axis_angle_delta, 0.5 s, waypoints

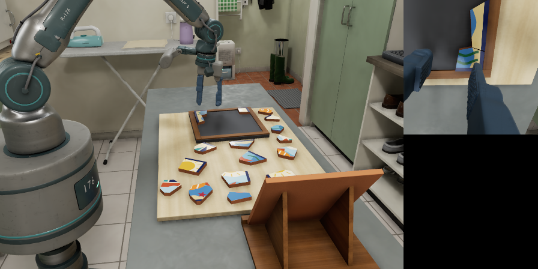R 456 347 936, -12 0 -99, -99 0 12, 52. Base. Camera 599 -777 1355, -11 89 -44, 99 12 -2

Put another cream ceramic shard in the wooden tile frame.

position: 20.5 0.2 -0.6; rotation: 0.01 0.01 -1.00 34.3
base: 0.0 0.0 0.0
